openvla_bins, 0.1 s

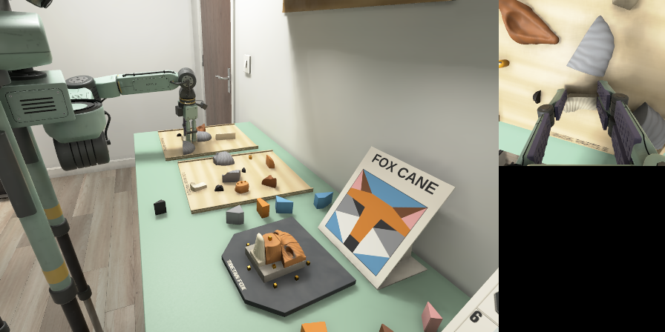R -264 -133 1199, -10 83 55, 55 50 -67, 44. Base. Camera 1311, 2 -89 -45

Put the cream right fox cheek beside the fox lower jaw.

129 119 121 128 130 129 77 128 128 128
